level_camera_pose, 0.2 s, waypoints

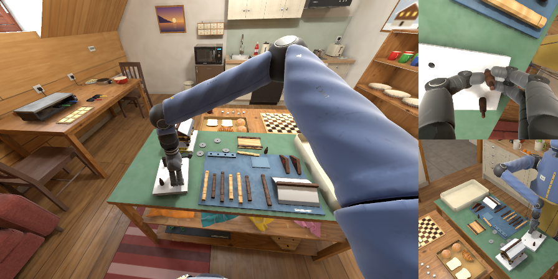R -166 609 405, 3 99 -12, 17 -12 -98, 8, tips 0 -17 159, 15 14 160, -15 13 160. Base. Camera 1478, -1 65 76, 100 2 0
R459652351503599488517488402008t500500500i500500500m500500500 B500500500

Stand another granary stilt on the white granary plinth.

R458654352503599488517488402000t500505497i500494497m500496498
